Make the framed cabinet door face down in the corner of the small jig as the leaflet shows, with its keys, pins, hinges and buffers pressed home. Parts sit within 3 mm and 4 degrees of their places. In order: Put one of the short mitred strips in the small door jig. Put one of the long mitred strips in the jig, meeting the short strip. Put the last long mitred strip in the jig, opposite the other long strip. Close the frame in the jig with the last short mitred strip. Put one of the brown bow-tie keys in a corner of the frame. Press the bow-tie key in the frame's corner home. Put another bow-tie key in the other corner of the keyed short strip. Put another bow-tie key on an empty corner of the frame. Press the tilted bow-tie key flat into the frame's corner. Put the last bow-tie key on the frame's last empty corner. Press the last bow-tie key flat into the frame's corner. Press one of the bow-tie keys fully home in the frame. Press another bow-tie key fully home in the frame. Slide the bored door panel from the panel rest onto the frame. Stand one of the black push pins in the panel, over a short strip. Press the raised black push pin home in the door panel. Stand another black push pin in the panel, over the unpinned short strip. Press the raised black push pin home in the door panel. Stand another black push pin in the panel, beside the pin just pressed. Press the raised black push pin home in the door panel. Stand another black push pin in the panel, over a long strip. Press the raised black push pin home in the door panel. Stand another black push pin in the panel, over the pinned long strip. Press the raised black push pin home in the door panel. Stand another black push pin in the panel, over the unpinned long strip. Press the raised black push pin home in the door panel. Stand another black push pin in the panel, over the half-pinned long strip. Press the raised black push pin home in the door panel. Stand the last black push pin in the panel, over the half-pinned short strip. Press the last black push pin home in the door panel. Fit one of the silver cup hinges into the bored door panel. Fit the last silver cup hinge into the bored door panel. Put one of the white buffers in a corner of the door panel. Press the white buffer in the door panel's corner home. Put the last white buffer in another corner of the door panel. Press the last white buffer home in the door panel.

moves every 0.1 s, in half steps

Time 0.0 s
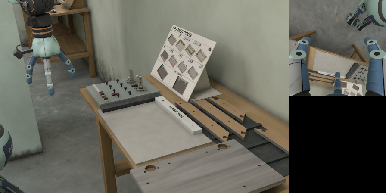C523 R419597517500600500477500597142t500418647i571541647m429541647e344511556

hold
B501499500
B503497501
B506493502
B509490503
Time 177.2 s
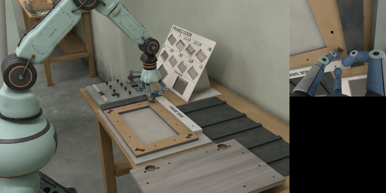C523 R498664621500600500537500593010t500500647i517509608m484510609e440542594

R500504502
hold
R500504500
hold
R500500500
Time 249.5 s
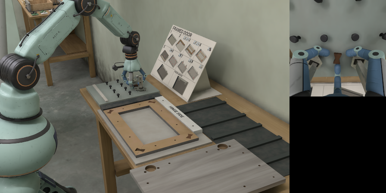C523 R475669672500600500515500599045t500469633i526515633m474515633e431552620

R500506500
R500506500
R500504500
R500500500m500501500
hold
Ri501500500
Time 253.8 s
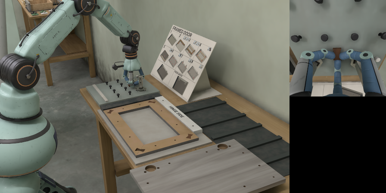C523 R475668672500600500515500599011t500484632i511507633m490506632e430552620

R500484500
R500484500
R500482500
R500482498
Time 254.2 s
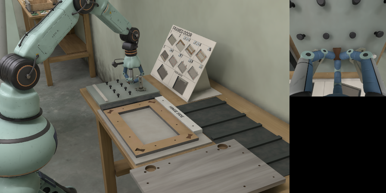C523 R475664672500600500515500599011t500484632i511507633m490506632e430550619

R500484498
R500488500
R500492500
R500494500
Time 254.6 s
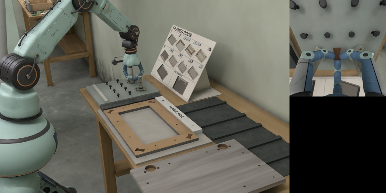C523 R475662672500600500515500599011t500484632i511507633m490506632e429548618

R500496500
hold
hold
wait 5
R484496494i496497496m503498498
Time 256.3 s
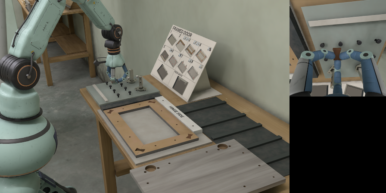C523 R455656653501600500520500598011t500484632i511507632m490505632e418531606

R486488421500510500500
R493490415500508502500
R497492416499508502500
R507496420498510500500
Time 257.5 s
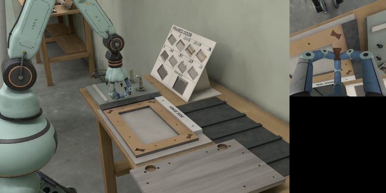C523 R462654604500600501542499591011t500484632i511507632m490505632e415521583

R516500426498512500500
R516500424498512499500
R515502422498512499500
R518502423500510500500
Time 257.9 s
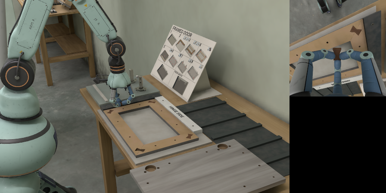C523 R466654585500600500551500586011t500485632i511507632m490505632e416520577

R518502425500510500500
R519502427498512500500
R520502425498512500500
R520502423498510499500
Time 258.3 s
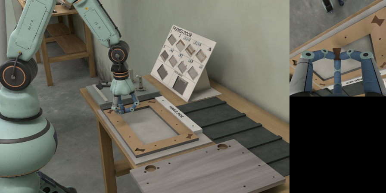C523 R470654569500600501558499582011t500485632i511507632m490505632e419521572

R518502425498512499500
R519502427498512500500
R521504429498512500500
R523508428500514500500
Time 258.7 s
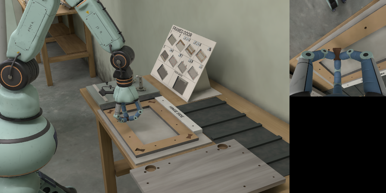C523 R474655555500600500564500577011t500485632i511507632m490505632e423523566

R527510427500514500500
R529512427500514500500
R529512429500514500500
R530512433500512500500
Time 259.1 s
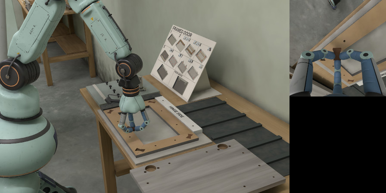C523 R481658537500600502572499569011t500485632i511506632m490505632e429527558

R531514434498512500500
R530512441498512500500
R525510450500512500500
R517508463500508498500
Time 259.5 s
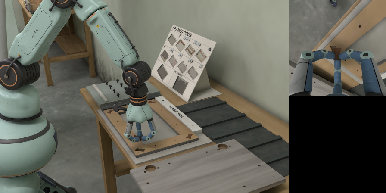C523 R487660525499600502578500562011t500485632i511506632m490505632e435533551

R512506474500506498500
R507502486
hold
hold
hold
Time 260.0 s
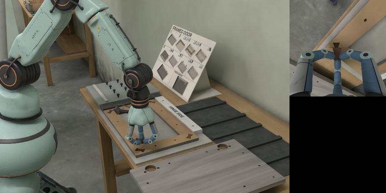C523 R488661522500600502579499561011t500485632i511506632m490505632e436534549

hold
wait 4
R500502500
R500504500
R500508498
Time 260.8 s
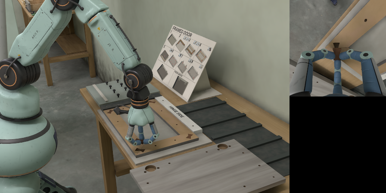C523 R488661522500600502579499561011t500485632i511506632m490505632e436534549

R500510498
R500512498
R500512500
R500510500
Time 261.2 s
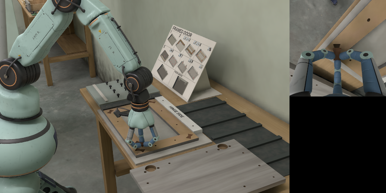C523 R488664522500600502579499561011t500485632i511506632m490505632e438536548

R500510500498500500500
R498510499
R498512499
R500510498
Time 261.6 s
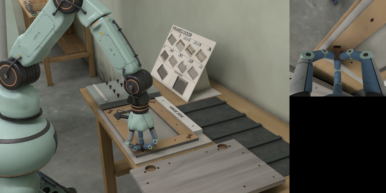C523 R488666522499600501579500561011t500485632i511506632m490505632e439537548

R500508500
R500506500
hold
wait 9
R500502500
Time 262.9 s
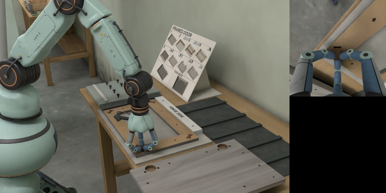C523 R488667522500600501579500561011t500485632i511506632m490505632e439538548

hold
R500502500
hold
R500502502500498500500
hold
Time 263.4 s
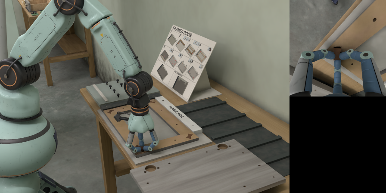C523 R488668522500600501579500561011t500485632i511506632m490505632e440538548

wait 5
R500502498
hold
hold
R500502502
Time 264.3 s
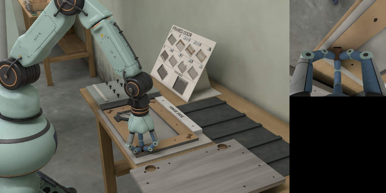C523 R488668522500600501579500562011t500485632i511506632m490505632e440538548

hold
hold
R498502500
hold
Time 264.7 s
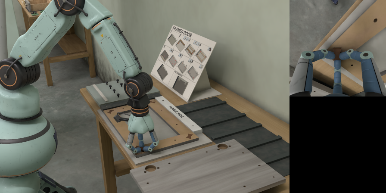C523 R488669522500600501579500562011t500485632i511506632m490505632e440538548

R500504500
hold
hold
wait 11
Rt500502499i497498499m502499499
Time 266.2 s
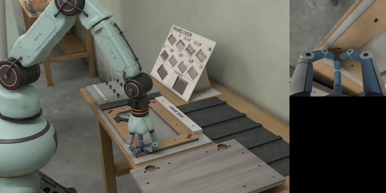C523 R488669522500600501579500562011t500485632i511506632m490505632e440538548

Rt500501500i499500500m501500500
Rt500498500i501501500m499501500
Rt500496500i503502500m497502500
Rt500495500i504502500m496502500
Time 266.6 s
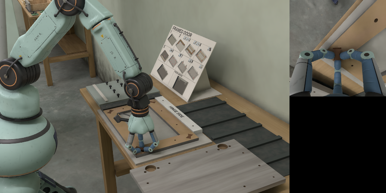C523 R488669522500600501579500562015t500482632i513508632m488507632e440538548

Ri503502500
hold
Rt500498500m498501500
Rm498501500
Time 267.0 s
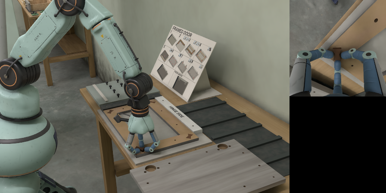C523 R488669522500600501579500562021t500479632i515509632m486508632e440538548

hold
Rt500500501
Rt500501500m500500501
hold
hold
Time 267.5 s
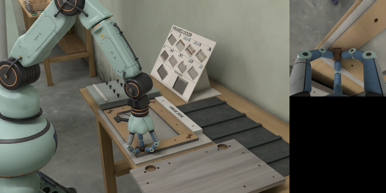C523 R488669522500600501579500562022t500479632i516509632m485508632e440538548

Rm501500500
Rt500501500
hold
hold
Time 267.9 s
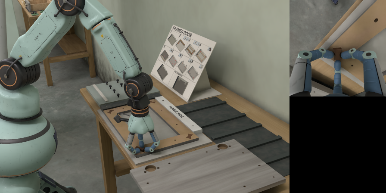C523 R488669522500600501579500562021t500480632i516509632m485508632e440538548

Rt500505500i496497500m504498500
hold
Rt500505500m504498500
Rt500504500i496498500m504498500
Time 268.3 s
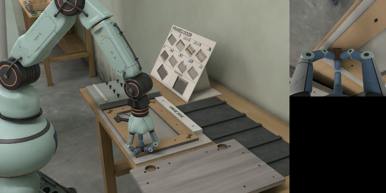C523 R488669522500600501579500562013t500485632i513507633m489507632e440538548

Rt500500499i499499499m501499499
Rt500501498i496498497m503498497
Rt500502498m504498497
Rt500503499i495497498
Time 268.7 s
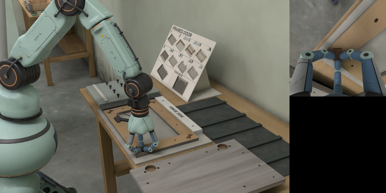C523 R488669522500600501579500562011t500485632i512507632m489506632e440538548

Rm504498498
Rt500502499i497498499m502499499
hold
hold
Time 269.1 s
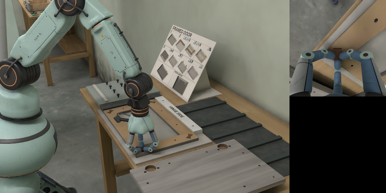C523 R488669522500600501579500562011t500485632i511507632m489506632e440538548

Rm503499499
hold
Ri497498498
hold
Rm503498498
Rt500503499
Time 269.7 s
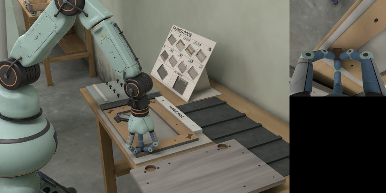C523 R488669522500600501579500562011t500485632i511507632m489506632e440538548

hold
hold
Rt500503498i497497497m504498498
hold
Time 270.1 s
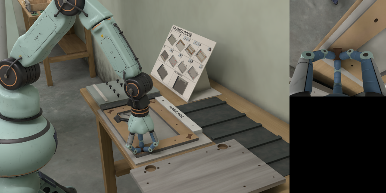C523 R488669522500600501579500562011t500485632i511507632m489506632e440538548

Rt500502498i498498498m503499498
Rt500501500i499499500m501500500
Rt500499500i501501500m499501500
Rt500497500i502502500m497502500
